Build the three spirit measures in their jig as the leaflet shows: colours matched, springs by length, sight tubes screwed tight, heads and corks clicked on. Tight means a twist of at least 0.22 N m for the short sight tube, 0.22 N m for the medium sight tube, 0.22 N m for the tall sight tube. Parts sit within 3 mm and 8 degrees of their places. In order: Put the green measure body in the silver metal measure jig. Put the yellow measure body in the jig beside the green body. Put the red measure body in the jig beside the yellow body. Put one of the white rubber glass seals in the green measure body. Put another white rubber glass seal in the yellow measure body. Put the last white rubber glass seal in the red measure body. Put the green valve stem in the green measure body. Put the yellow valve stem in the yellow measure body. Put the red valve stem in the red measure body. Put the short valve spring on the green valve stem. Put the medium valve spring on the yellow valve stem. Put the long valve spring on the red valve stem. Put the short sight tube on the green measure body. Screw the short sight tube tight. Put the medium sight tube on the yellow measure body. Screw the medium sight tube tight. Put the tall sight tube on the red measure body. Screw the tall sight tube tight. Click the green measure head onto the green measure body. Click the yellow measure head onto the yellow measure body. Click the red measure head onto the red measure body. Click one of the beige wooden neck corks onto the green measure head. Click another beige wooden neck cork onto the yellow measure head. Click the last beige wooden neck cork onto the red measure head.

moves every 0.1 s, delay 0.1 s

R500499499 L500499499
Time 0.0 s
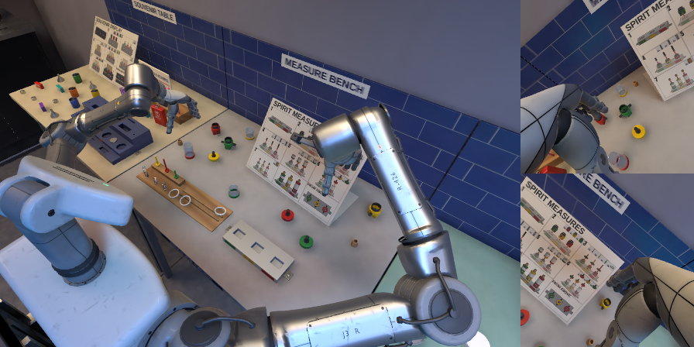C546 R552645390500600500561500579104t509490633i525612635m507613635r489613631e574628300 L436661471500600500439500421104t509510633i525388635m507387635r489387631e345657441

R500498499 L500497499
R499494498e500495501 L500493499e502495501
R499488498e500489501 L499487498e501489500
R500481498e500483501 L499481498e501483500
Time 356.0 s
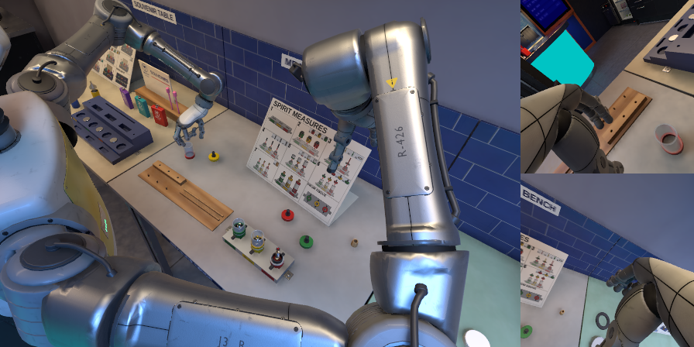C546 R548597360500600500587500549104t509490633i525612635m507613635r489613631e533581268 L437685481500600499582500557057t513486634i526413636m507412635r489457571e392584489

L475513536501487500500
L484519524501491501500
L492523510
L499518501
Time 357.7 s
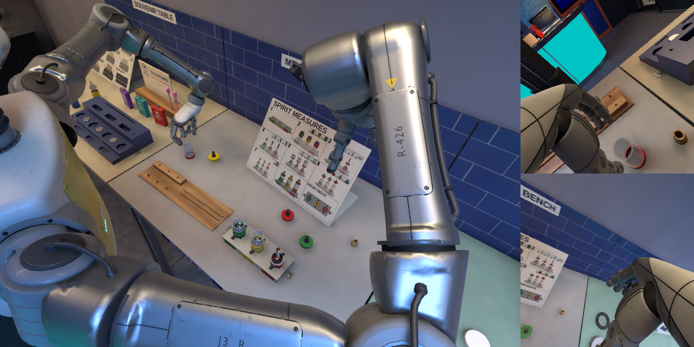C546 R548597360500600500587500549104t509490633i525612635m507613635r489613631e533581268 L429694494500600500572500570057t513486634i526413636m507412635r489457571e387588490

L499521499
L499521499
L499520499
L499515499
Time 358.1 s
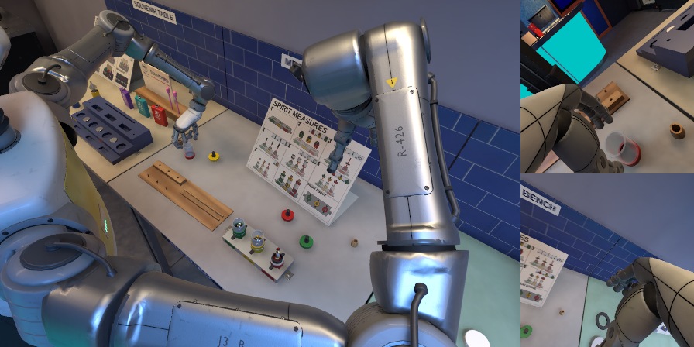C546 R548597360500600500587500549104t509490633i525612635m507613635r489613631e533581268 L429703494499600500572501570057t513486634i526413636m507412635r489457571e390594490

L499508499e507504499
L499502499
hold
hold
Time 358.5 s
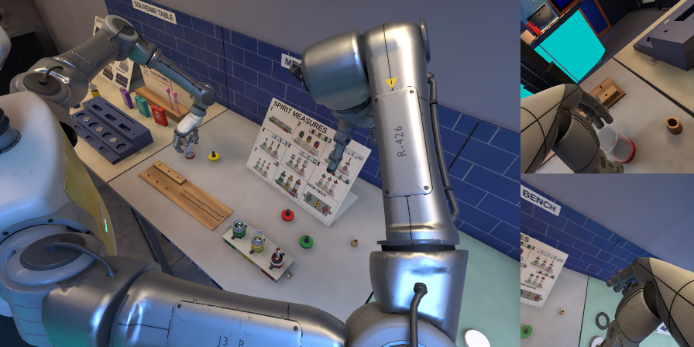C546 R548597360500600500587500549104t509490633i525612635m507613635r489613631e533581268 L429707495500600500572500570057t513486634i526413636m507412635r489457571e392596489

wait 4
L499499499
hold
hold
Lt501497500i500504499m500503500
Lt501495500i500505499m500504500
Li500505500m500504500
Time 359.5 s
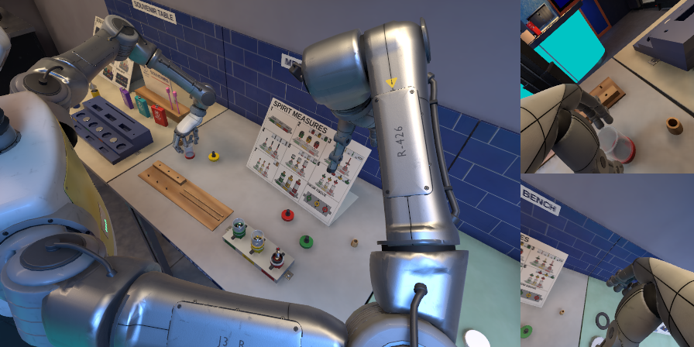C546 R548597360500600500587500549104t509490633i525612635m507613635r489613631e533581268 L429707495500600500572500570054t513484634i526415635m506414635r489457571e392596489

Lt501496500i500504500m500504500
Lt501496500i500504500m500504500
Li500505500m500504500
Lt501497500i500504500m500504500
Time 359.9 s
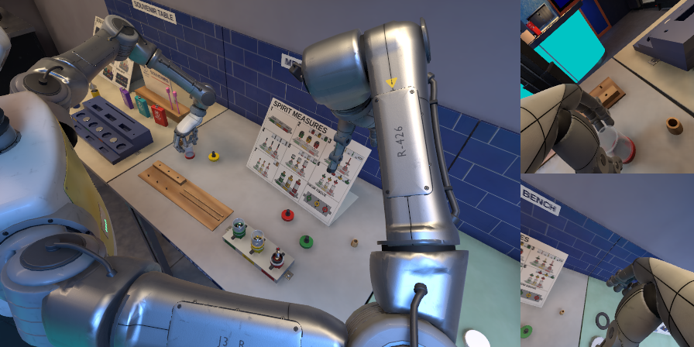C546 R548597360500600500587500549104t509490633i525612635m507613635r489613631e533581268 L429707495500600500572500570043t514479634i526421635m506419635r489457571e392596489

Lt501497500i500504500m500504500
Lt501497500i500504500m500504500
Lt501497500i500504500m500504500
Lt500501500i499500500m500499500
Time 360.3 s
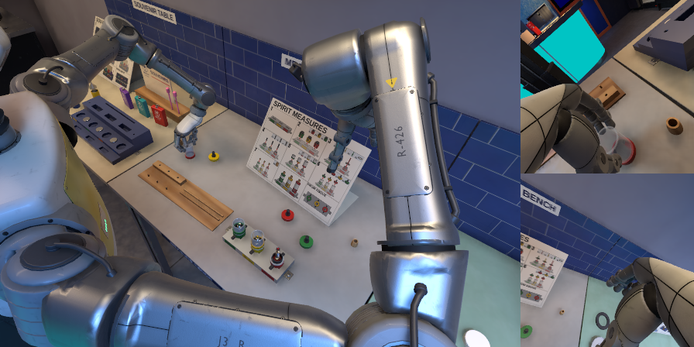C546 R548597360500600500587500549104t509490633i525612635m507613635r489613631e533581268 L429707495500600500572500570036t514477634i526425635m506423635r489457571e392596489

Lt500492498i499503499m500502499r500500499
Lt501483496i499507498m500506498r500500497
Lt502477494i499511497m500510497
L499494499t501479495m500510497r500500497
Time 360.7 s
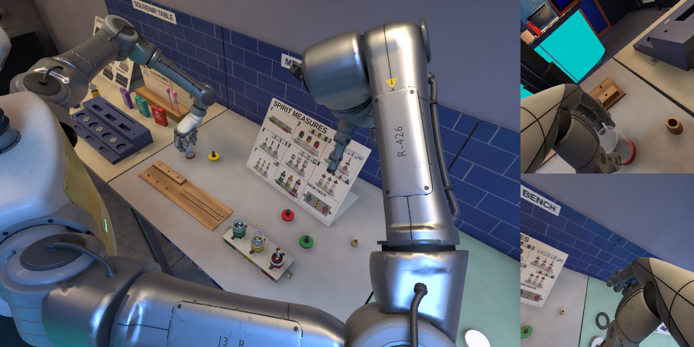C546 R548597360500600500587500549104t509490633i525612635m507613635r489613631e533581268 L429707495500600500572500570034t515475633i526426635m506424635r489457569e392596489

L499487499t501479495i499512497m500511497r500500497
L499482499t501479495r500500497
L499481498t501479495r500500497
L500485498t501479495r500499497
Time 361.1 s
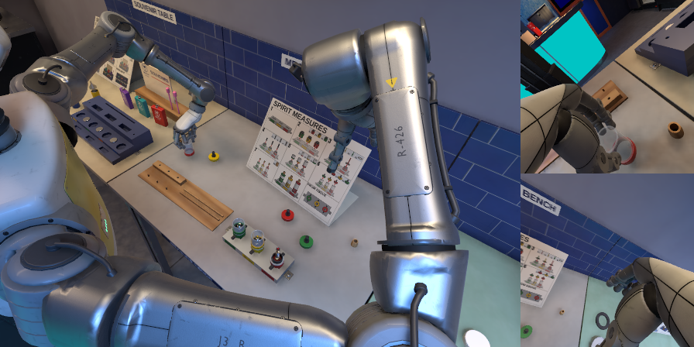C546 R548597360500600500587500549104t509490633i525612635m507613635r489613631e533581268 L428702495500600500572500570033t514474634i526426635m507424635r489457565e390593490

L500492499t501479495r500499497
L500497499t501479495i498510498
Lt501479495r500499498
Lt501479494
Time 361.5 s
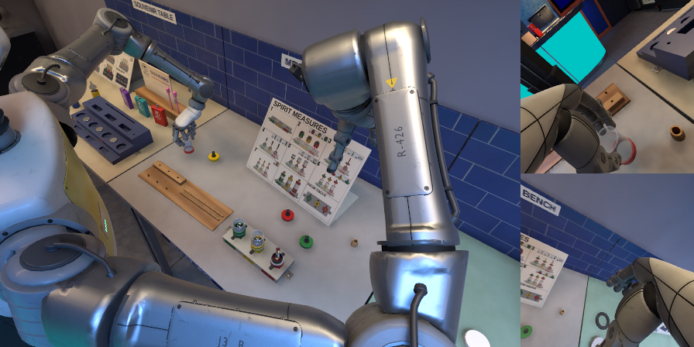C546 R548597360500600500587500549104t509490633i525612635m507613635r489613631e533581268 L429699495500600500572500570033t514475634i526426635m507424635r489456562e389591490

Lt501479494i498511497r500499499 B499496500
Lt501479494r500498499 B495484500
Lt501479495 B490469500
Lt501479494 B487458501
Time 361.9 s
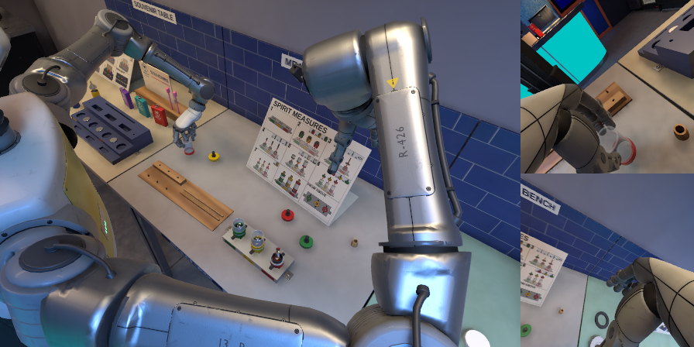C546 R548597358500600499587500549104t509490633i525612635m507613635r489613631e533581265 L429701492500600499572501570033t514474634i526426635m507424635r489454560e389591487

Lt501479494 B487457501
Lt501479494 B490466500
Lt501479494 B494482500
Lt501479494
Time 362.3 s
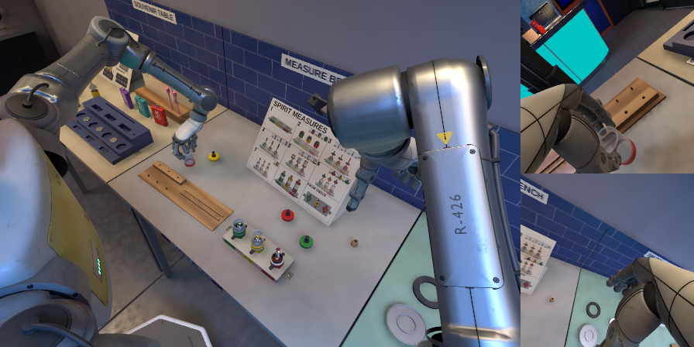C546 R553597336500600501587500549104t509490633i525612635m507613635r489613631e537581249 L433698472500600501572499570033t514474634i526426635m507424635r489453560e392591471

Lt501479494
Lt501479494
Lt501479494
Lt501479494
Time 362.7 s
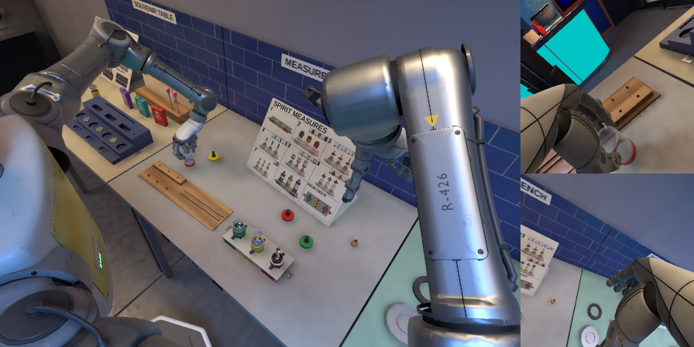C546 R552597343500600499587500549104t509490633i525612635m507613635r489613631e537581249 L432701476500600500571501570033t515474634i526426635m507424635r489453560e393591470

Lt501479494
Lt501479495
Lt501479495
Lt501479494
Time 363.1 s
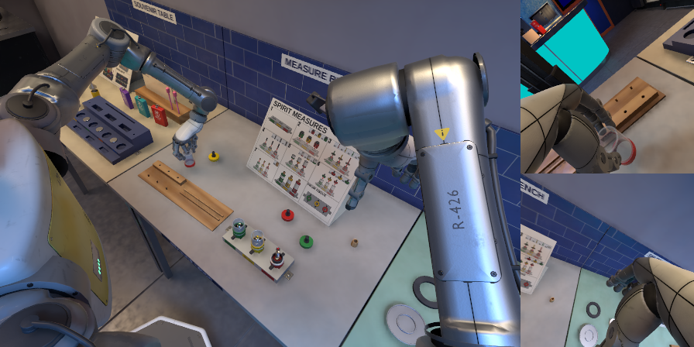C546 R552597339500600500587500549104t509490633i525612635m507613635r489613631e537581248 L433699474500600500572500570033t514474634i526426635m507424635r489453560e393591469

Lt501479494
Lt501479494
L501498497500499500500t501479494
L505498497500497500500t501479494
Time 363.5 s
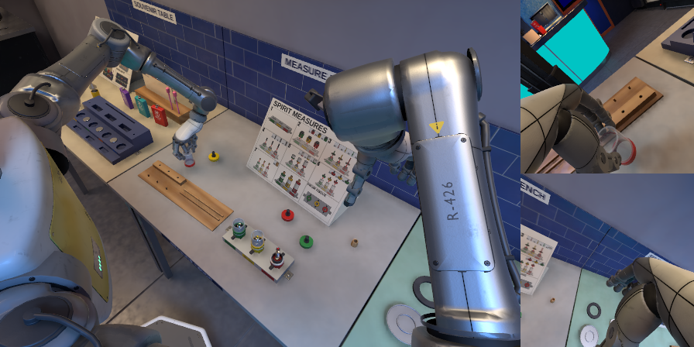C546 R552597340500600500587500549104t509490633i525612635m507613635r489613631e537581248 L432700475500600500571500570033t514475634i526426635m507425635r489453560e392591470

L510498498500495500500t501479494e504509500
Re501503502 L514498498501492500500t501479494e503514500
L518498497500489500500t501479494e502515499
L523496496500485500500t501479494e506518499
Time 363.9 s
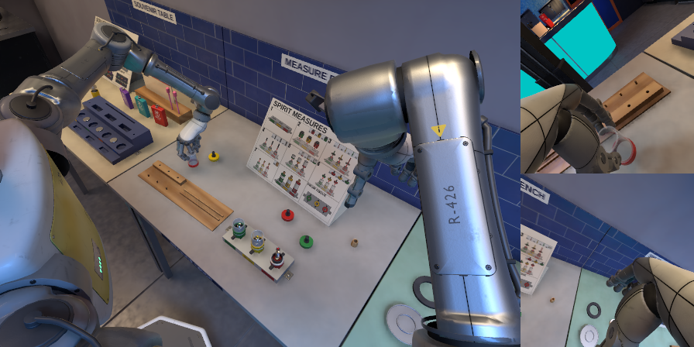C546 R552597340500600500587500549104t509490633i525612635m507613635r489613631e537582248 L437699474499600500565500576033t514474634i526426635m507425635r489453560e393594470

L526495495500481500500t501479494e503520498
L530491495500478499500t500479494e500520498
L532487495501474499500t500479494e498520498
L534485495500469500500t500479494e497522498
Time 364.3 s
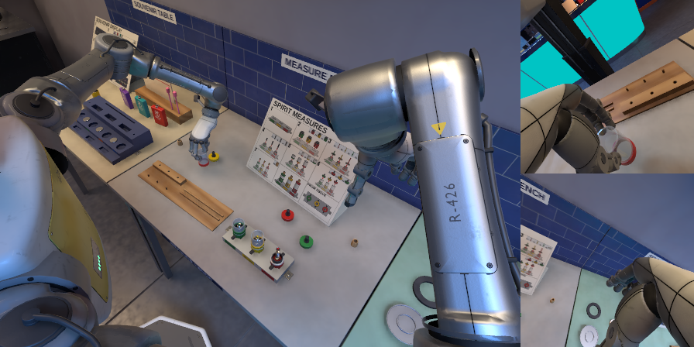C546 R552597340500600500587500549104t509490633i525612635m507613635r489613631e537581248 L449697472499600500541500591033t515474634i526426635m507425635r489453560e393601469

L534480497500465499500t500479494e492520498
L533477497500461499500t500479494e487518498
L531473499500459499500t500479494e482518497
L528471501500458499500t500479494e478519496
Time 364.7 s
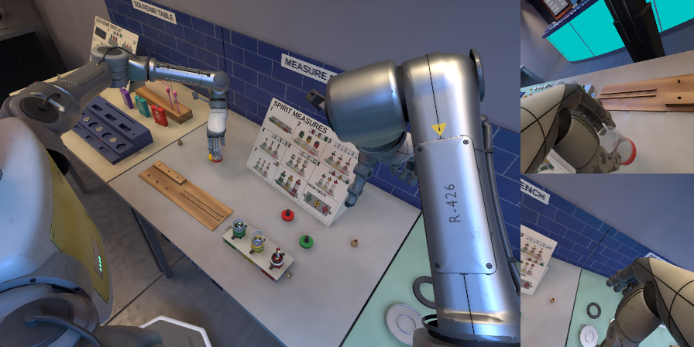C546 R552597340500600500587500549104t509490633i525612635m507613635r489613631e537582248 L463689471499600500491500600033t515474634i526426635m507425635r489453560e389608468

L524469503501458499500t500479494e477518496
L520468505501459499500t500479494e478516496
L517468506500461499500t500479494e479515495
L514468508500464498500t500479494e483515495
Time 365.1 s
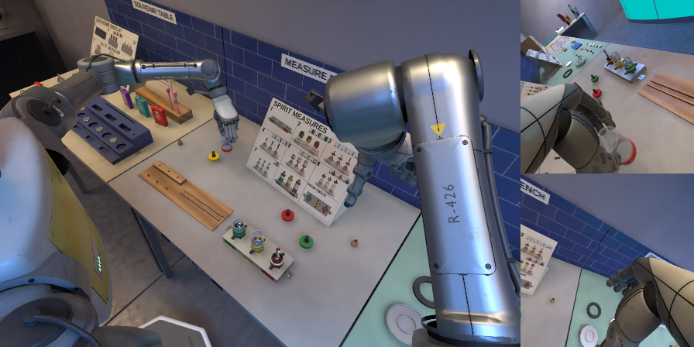C546 R552597340500600500587500549104t509490633i525612635m507613635r489613631e537582248 L473676473498600500437499578033t515474634i526426635m507425635r489453560e380615467

L511469508501466499500t500479494e486514495
L509469509501468499500t500479494e490513495
L507469510501470499500t500479494e494511496
L504471510501472499500t500479495e496511496
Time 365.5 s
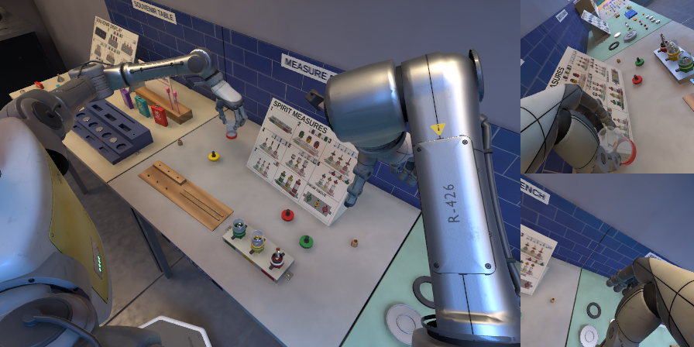C546 R552597340500600500587500549104t509490633i525612635m507613635r489613631e537582248 L477664477499600499408500540033t515474634i526426635m507425635r489453560e373620465

L502473510501474500500t500479495e499509497
L501473511500476500500t500479494e501506498
L500475511500479499500t500479494e503505499
L499478509501482500500t500479494e503503500
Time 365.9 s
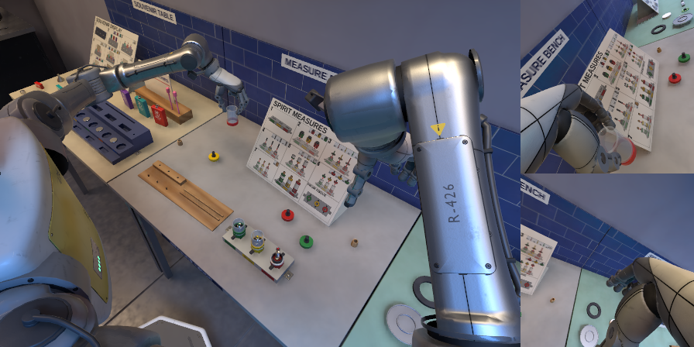C546 R552597340500600500587500549104t509490633i525612635m507613635r489613631e537582248 L478653482500600499400500504033t514475634i526426635m507425635r489453560e371623464

L498482507501486500500t500479494e505500501
L498485505501489500500t500479494e504499501
L498491503500493500500t500479494e503501500
L498495501t500479494
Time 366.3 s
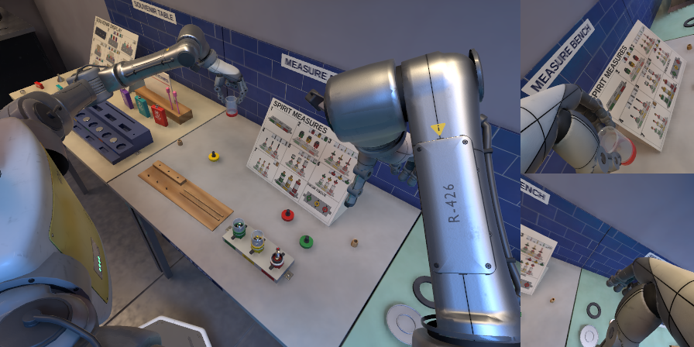C546 R552597340500600500587500549104t509490633i525612635m507613635r489613631e537582248 L478647486500600499401500485033t514475634i526426635m507425635r489453560e371623464

Lt500479494
Lt500479494
Lt500479494
Lt500479495
Lt499479495
Lt499479494
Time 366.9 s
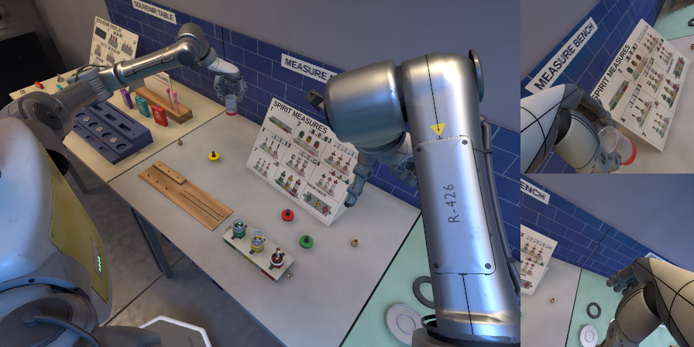C546 R552597340500600500587500549104t509490633i525612635m507613635r489613631e537582248 L478646486500600499401500484033t514475634i526426635m507425635r489453560e371623464

L499499497t499479494i499510497
Lt499479494
Lt499479494
L500498499t499479495
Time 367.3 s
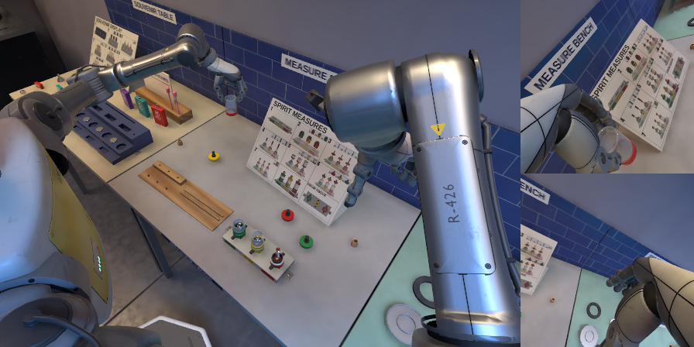C546 R552597340500600500587500549104t509490633i525612635m507613635r489613631e537582248 L478646486500600499401500484033t514475634i526426635m507425635r489453560e371623464

Lt499479495
L500495498t499479495
L500485496t499479495
L502476489t499479494
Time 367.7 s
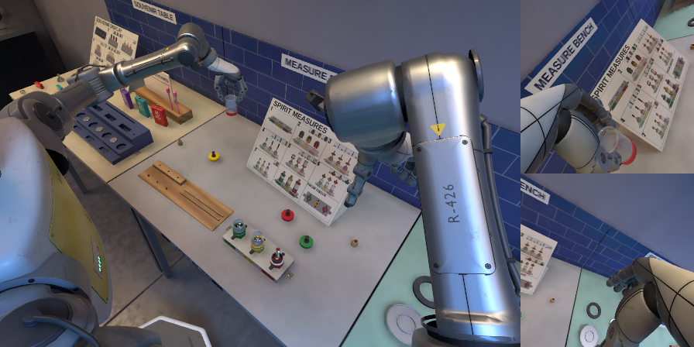C546 R552597340500600500587500549104t509490633i525612635m507613635r489613631e537582248 L478646486500600499401500484033t514475634i526427635m507425635r489453560e371623464

L507476474501499500500t499479494
L513484459501498500500t499479494
L516498450500498500500t499479495
L518510447500498500500t499479495
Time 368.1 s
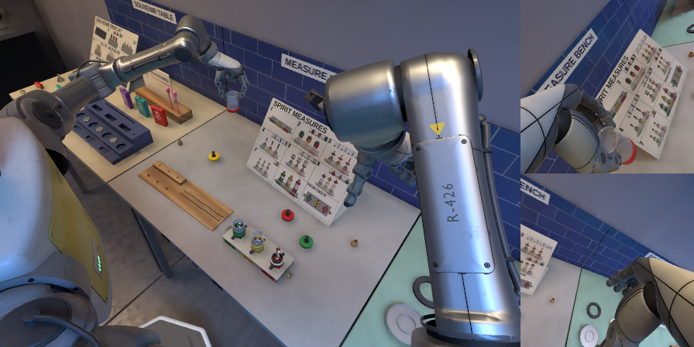C546 R552597340500600500587500549104t509490633i525612635m507613635r489613631e537582248 L481638477500600500402500483033t514475634i526427635m507425635r489453560e374620465

L517516447500498500500t499479494
L517515447500498500500t499479494
L517515447500498500500t499479494
L517515447500498500500t499479494
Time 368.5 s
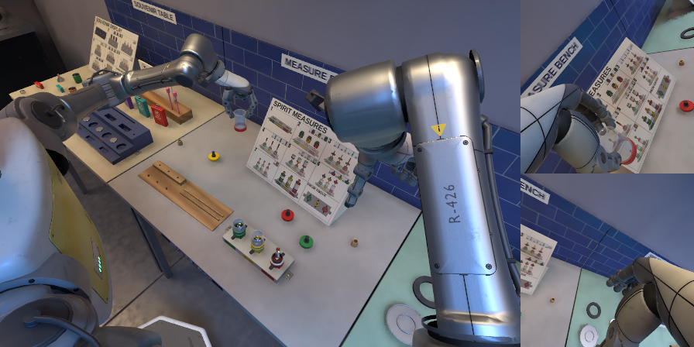C546 R552597340500600500587500549104t509490633i525612635m507613635r489613631e537582248 L488643455500600500402500479033t514475634i526427635m507425635r489453560e382627464

L517515447t499479494
L517516447499498500500t499479494
L517516447500498499500t499479495
L517516447500498499500t499479495
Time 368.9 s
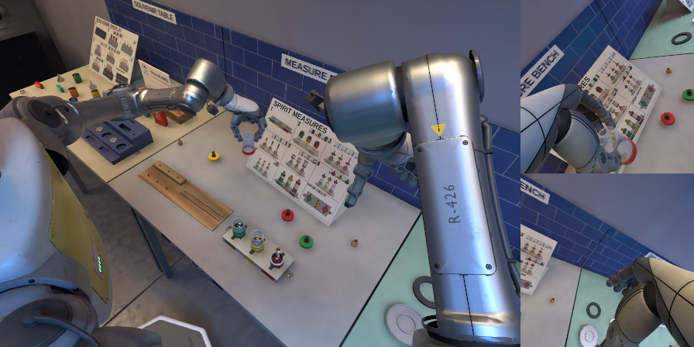C546 R552597340500600500587500549104t509490633i525612635m507613635r489613631e537582248 L495650434500600500403500476033t514474634i526427635m507425635r489453560e395636459

L517515447500498500500t499479494
L517515447500498500500t499479494
L517515447500498500500t499479494
L517516448500498500500t499479494
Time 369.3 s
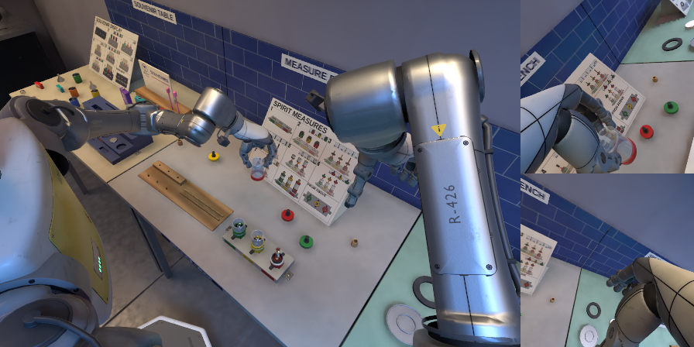C546 R552597340500600500587500549104t509490633i525612635m507613635r489613631e537582248 L502657412500600501404500473033t514475634i526427635m507425635r489453560e412645450

L516516448t499479494
L516515448500498500500t499479494
L516515448t499479494
L516516449501498499500t499479495
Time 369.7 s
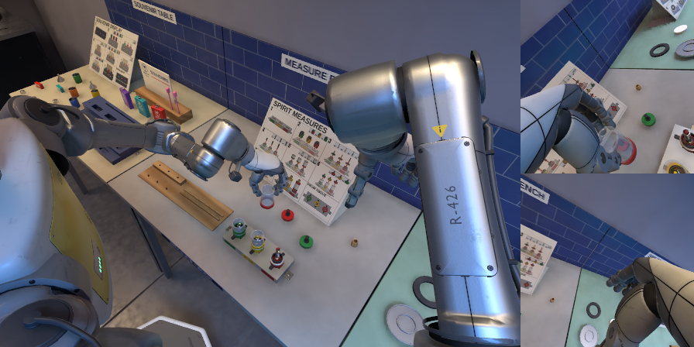C546 R552597340500600500587500549104t509490633i525612635m507613635r489613631e537582248 L509664391500600501405500470033t514474634i526427635m507425635r489453560e427652437

L516518451501498499500t499479495
L514521456t499479494
L508526471499499500500t499479494e509509480
L503530486t499479494e497509491
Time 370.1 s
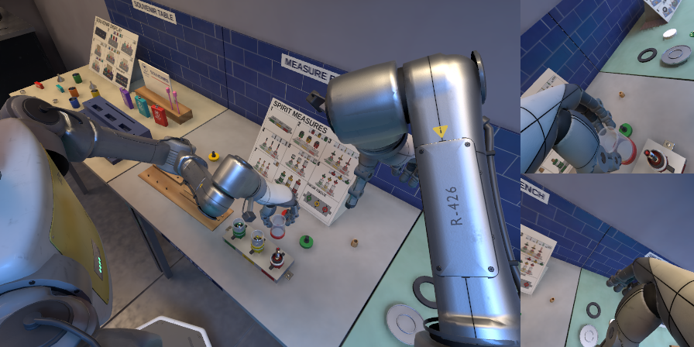C546 R552597339500600500587500549104t509490633i525612635m507613635r489613631e537582248 L516671370500600502405501468033t514475634i526427635m507425635r489453560e439658422

L499532497t499479494e489510498
L498531500t499479494e487510499
L498528501500500499500t499479494e488508500
L498522501t499479494
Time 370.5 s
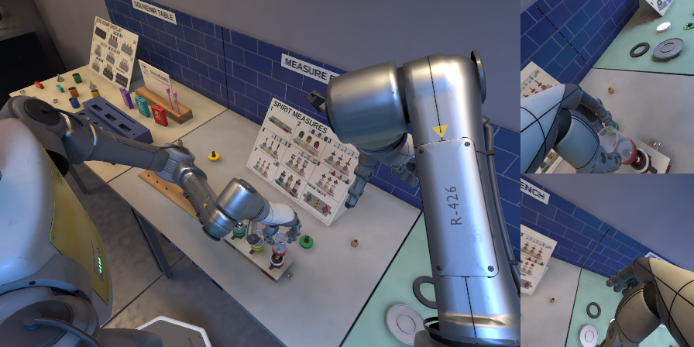C546 R552597340500600500587500549104t509490633i525612635m507613635r489613631e537582248 L517684367500600501406500467033t514475634i526427635m507425635r489453560e436662419

L499512500t499479494
Lt499479494
Lt499479495
Lt499479495
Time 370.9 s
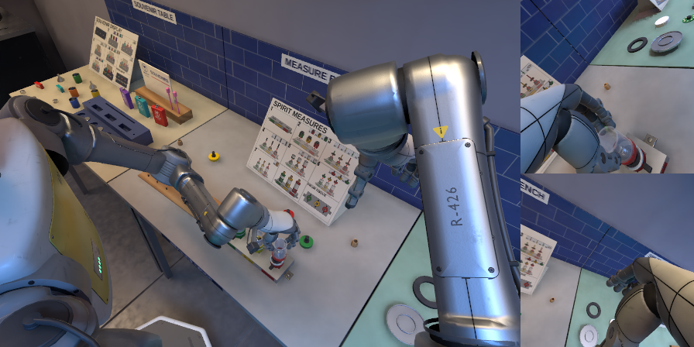C546 R552597340500600500587500549104t509490633i525612635m507613635r489613631e537582248 L518691366500600501406501467033t514475634i526427635m507425635r489453560e433663419

Lt499479494
L498499501t499479494
L498499502t499479494
L498499502t499479494
Lt499479494
L498499501t499479494
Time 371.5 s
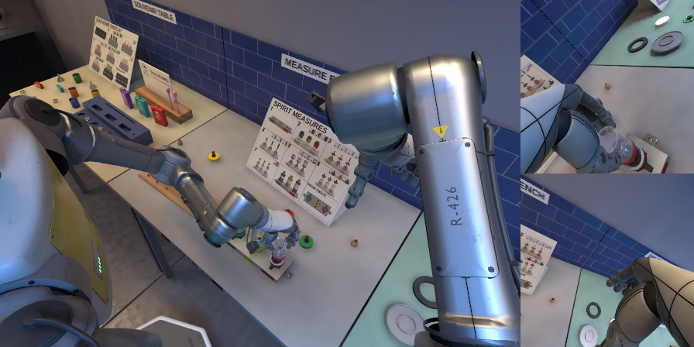C546 R552597340500600500587500549104t509490633i525612635m507613635r489613631e537582248 L517691367500600501406501467033t514475634i526427635m507425635r489453560e433663419

Lt499479495
Lt499479495
L497501499t499479494
L496503497t499479494
L496505496t499479494
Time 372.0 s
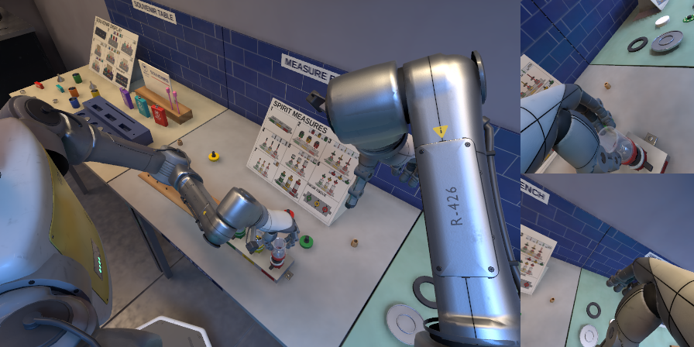C546 R552597340500600500587500549104t509490633i525612635m507613635r489613631e537582248 L517691367500600501406501467033t514475634i526427635m507425635r489453560e433664419

L497506498t499479494
L498505500t499479494
Lt499479494
Lt499479495i498510498
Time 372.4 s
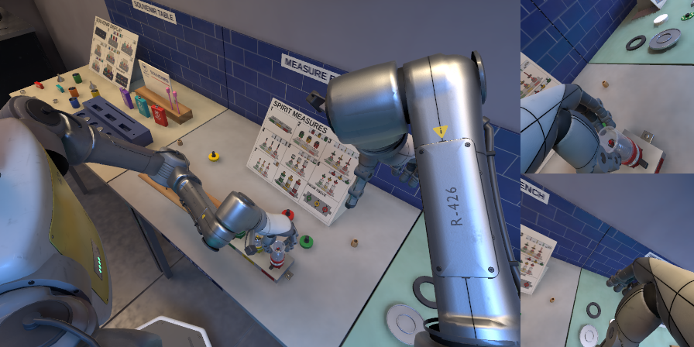C546 R552597340500600500587500549104t509490633i525612635m507613635r489613631e537582248 L516693366500600501406501467033t514474634i526427635m507425635r489453560e432665419

Lt499479495
Lt499479495
L498500500500504500500t499479494
L498500500500510500500t499479494
L498500501500520500500t499479494
L498500501500529500500t499479494e495481531
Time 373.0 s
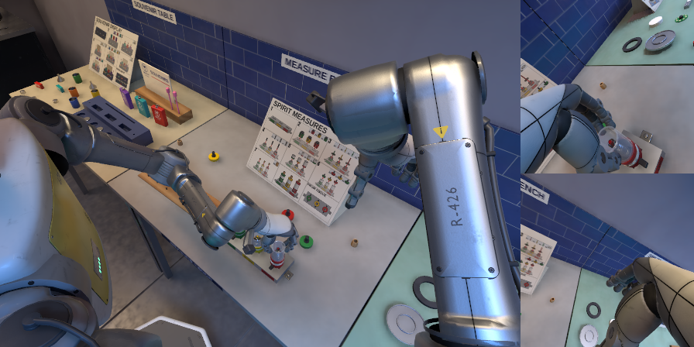C546 R552597339500600500587500549104t509490633i525612635m507613635r489613631e537582248 L516693366500600502404501473033t514474634i526426635m507425635r489453560e431664420

L498500501500538500500t499479494
L497500501499545500500t499479494
L497500501499550500500t499479494
L497500502499552501500t499479494m500511496
